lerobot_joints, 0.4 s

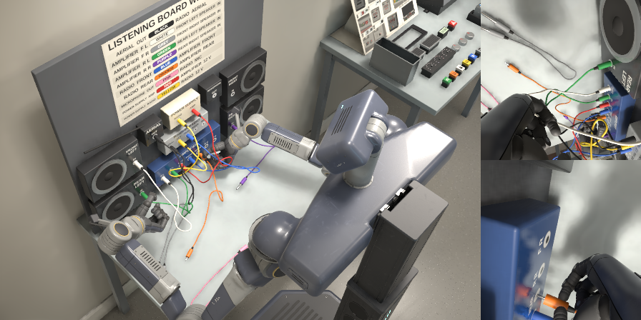R joints 21 35 -43 71 47 -64 130, 613 -31 99, 47 85 -22, 2 -26 -96, 0, tips 17 36 106, 19 58 107, 6 45 63, -10 43 56, -22 42 51. L joints 69 50 -58 85 97 -93 120, 499 239 255, 35 -94 3, 9 6 99, 12, tips 18 -28 106, 18 -67 108, 7 -44 74, -10 -40 66, -21 -39 59. Torso joints 571. Base. Camera -272 718 1571, 42 -45 -79, -71 -70 2
{"right_j1.pos": 21.0, "right_j2.pos": 34.7, "right_j3.pos": -43.3, "right_j4.pos": 71.5, "right_j5.pos": 46.9, "right_j6.pos": -63.9, "right_j7.pos": 129.9, "right_grip.pos": 0, "right_thumb_x.pos": 16.6, "right_thumb_y.pos": 36.1, "right_thumb_z.pos": 106.1, "right_index_x.pos": 19.1, "right_index_y.pos": 57.6, "right_index_z.pos": 107.2, "right_middle_x.pos": 6.2, "right_middle_y.pos": 44.9, "right_middle_z.pos": 62.6, "right_ring_x.pos": -10.1, "right_ring_y.pos": 43.0, "right_ring_z.pos": 55.6, "right_little_x.pos": -21.9, "right_little_y.pos": 41.9, "right_little_z.pos": 50.7, "left_j1.pos": 69.0, "left_j2.pos": 49.5, "left_j3.pos": -57.9, "left_j4.pos": 84.8, "left_j5.pos": 96.7, "left_j6.pos": -92.8, "left_j7.pos": 120.0, "left_grip.pos": 13, "left_thumb_x.pos": 17.7, "left_thumb_y.pos": -27.7, "left_thumb_z.pos": 106.1, "left_index_x.pos": 17.7, "left_index_y.pos": -66.7, "left_index_z.pos": 107.9, "left_middle_x.pos": 6.6, "left_middle_y.pos": -43.6, "left_middle_z.pos": 74.1, "left_ring_x.pos": -9.6, "left_ring_y.pos": -39.9, "left_ring_z.pos": 65.7, "left_little_x.pos": -21.2, "left_little_y.pos": -38.8, "left_little_z.pos": 59.3, "t1.pos": 571.0, "forward.pos": 0.0, "left.pos": 0.0, "turn_left.pos": 0.0}

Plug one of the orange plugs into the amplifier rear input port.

{"right_j1.pos": 21.4, "right_j2.pos": 35.1, "right_j3.pos": -42.9, "right_j4.pos": 71.0, "right_j5.pos": 47.4, "right_j6.pos": -64.1, "right_j7.pos": 129.2, "right_grip.pos": 1, "right_thumb_x.pos": 18.5, "right_thumb_y.pos": 48.1, "right_thumb_z.pos": 99.6, "right_index_x.pos": 20.4, "right_index_y.pos": 46.8, "right_index_z.pos": 100.8, "right_middle_x.pos": 6.2, "right_middle_y.pos": 44.6, "right_middle_z.pos": 63.2, "right_ring_x.pos": -10.2, "right_ring_y.pos": 43.2, "right_ring_z.pos": 55.2, "right_little_x.pos": -21.2, "right_little_y.pos": 41.1, "right_little_z.pos": 51.7, "left_j1.pos": 68.9, "left_j2.pos": 49.6, "left_j3.pos": -58.0, "left_j4.pos": 84.7, "left_j5.pos": 96.7, "left_j6.pos": -92.8, "left_j7.pos": 120.0, "left_grip.pos": 13, "left_thumb_x.pos": 17.6, "left_thumb_y.pos": -28.1, "left_thumb_z.pos": 106.0, "left_index_x.pos": 18.0, "left_index_y.pos": -66.8, "left_index_z.pos": 107.1, "left_middle_x.pos": 6.7, "left_middle_y.pos": -43.6, "left_middle_z.pos": 74.2, "left_ring_x.pos": -9.6, "left_ring_y.pos": -39.8, "left_ring_z.pos": 65.6, "left_little_x.pos": -21.0, "left_little_y.pos": -38.7, "left_little_z.pos": 59.3, "t1.pos": 571.0, "forward.pos": 0.1, "left.pos": 0.0, "turn_left.pos": 0.0}
